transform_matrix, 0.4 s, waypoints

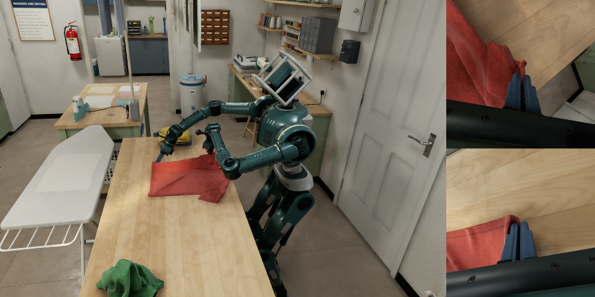R 685 -160 933, 55 15 -82, 0 -98 -18, 2. L 381 -170 973, 0 -45 -89, -69 -64 33, 3. Base. Camera 611 1366 1790, -17 -87 -46, -98 18 2
right matrix: 0.834 -0.002 0.551 0.685 -0.100 -0.984 0.147 -0.160 0.542 -0.177 -0.821 0.933; gripper: 0.002
left matrix: 0.720 -0.694 -0.004 0.381 -0.620 -0.640 -0.453 -0.170 0.312 0.329 -0.891 0.973; gripper: 0.003
base: 0.000 0.000 0.000

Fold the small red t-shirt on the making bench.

right matrix: 0.847 -0.001 0.532 0.686 -0.155 -0.957 0.246 -0.174 0.509 -0.291 -0.810 0.926; gripper: 0.000
left matrix: 0.514 -0.858 -0.004 0.377 -0.764 -0.456 -0.457 -0.199 0.390 0.238 -0.890 0.959; gripper: 0.001
